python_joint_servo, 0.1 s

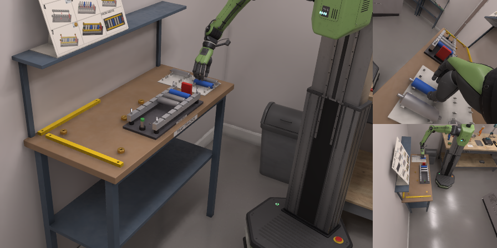R joints -58 66 62 38 54, 139 -586 54, 0 0 -100, 96 26 0, 34, tips 15 22 125, 21 71 126, 4 71 126, -12 71 122. Torso joints 901. Base. Camera 1721 820 964, -63 -60 -49, -71 70 5
arm.servo_j([-1.011, 1.159, 1.081, 0.662, 0.937])
arm.gripper.move(0.034)
arm.move_thumb(0.015, 0.022, 0.125)
arm.move_index(0.021, 0.071, 0.126)
arm.move_middle(0.004, 0.071, 0.126)
arm.move_ring(-0.012, 0.071, 0.122)
torso.move(0.901)
base.move(0.000, 0.000, 0.000)

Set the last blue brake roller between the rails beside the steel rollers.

arm.servo_j([-1.012, 1.161, 1.081, 0.663, 0.939])
arm.move_thumb(0.016, 0.022, 0.125)
torso.move(0.897)
